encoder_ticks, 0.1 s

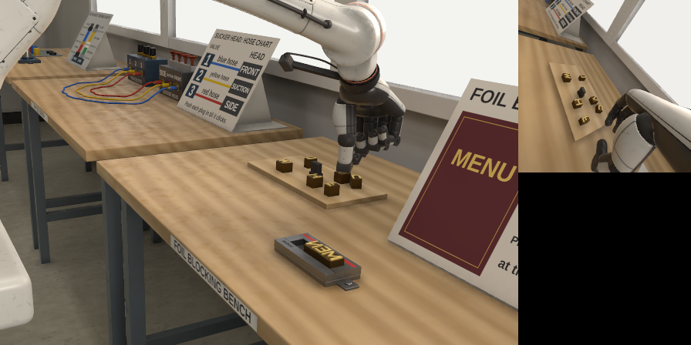R joints 20 34 76 23 61 -90, 758 -121 82, 2 2 -100, 83 56 2, 19, tips 24 38 154, 24 95 156, 9 62 105, -14 57 94, -30 55 84. Torso joints 425. Camera 52 -937 393, 50 81 -29, 86 -52 3
2277,2441,2908,2309,2747,1020,19,24,38,154,24,95,156,9,62,105,-14,57,94,-30,55,84,425

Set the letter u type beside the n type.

2247,2525,2784,2294,2814,975,16,24,42,153,25,92,155,9,62,102,-14,58,91,-29,56,82,425
